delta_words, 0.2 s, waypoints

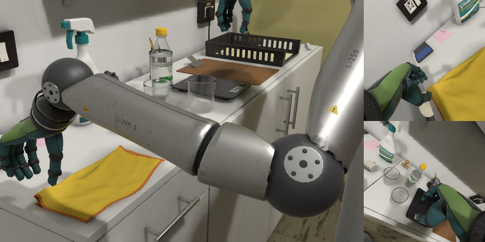R 141 195 1123, 0 100 -1, -85 1 53, 39, tips 15 20 124, 21 73 126, 4 74 125, -12 75 121, -27 76 109. L -241 365 623, -4 100 3, 83 5 -56, 34, tips 15 -22 124, 21 -71 125, 4 -71 125, -12 -72 122, -27 -74 109. Camera 424, 0 39 92, 100 -1 0

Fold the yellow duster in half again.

R right 0t500500500m500500500r500500500 L left 7 down 4 near 4 tipnear 1 ccw 6 open 1t500500500i500499500m500501500r500500500l500500500
